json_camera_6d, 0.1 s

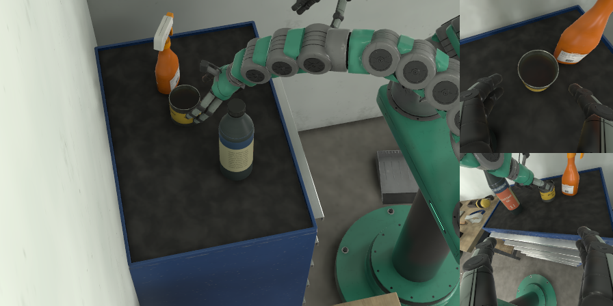R 213 -334 1935, -62 75 23, -46 -58 67, 126, tips 0 -75 146, 12 74 147, -12 74 147. L -74 -141 1940, -59 29 75, 25 -82 51, 108, tips 0 62 146, 12 -63 147, -12 -63 147. Camera 1669, -1 -53 -85
{"right": {"position": [0.213, -0.334, 1.935], "rotation": [-0.638, -0.314, -0.703, -0.456, -0.581, 0.674], "gripper": 0.126, "thumb": [0.000, -0.075, 0.146], "index": [0.012, 0.074, 0.147], "middle": [-0.012, 0.074, 0.147]}, "left": {"position": [-0.074, -0.141, 1.940], "rotation": [-0.772, -0.486, -0.410, 0.246, -0.823, 0.512], "gripper": 0.108, "thumb": [0.000, 0.062, 0.146], "index": [0.012, -0.063, 0.147], "middle": [-0.012, -0.063, 0.147]}}

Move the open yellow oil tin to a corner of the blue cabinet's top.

{"right": {"position": [0.213, -0.334, 1.935], "rotation": [-0.638, -0.314, -0.703, -0.456, -0.581, 0.674], "gripper": 0.126, "thumb": [0.000, -0.075, 0.146], "index": [0.012, 0.074, 0.147], "middle": [-0.012, 0.074, 0.147]}, "left": {"position": [-0.091, -0.132, 1.964], "rotation": [-0.770, -0.487, -0.413, 0.247, -0.823, 0.511], "gripper": 0.100, "thumb": [0.000, 0.060, 0.146], "index": [0.012, -0.059, 0.147], "middle": [-0.012, -0.059, 0.147]}}
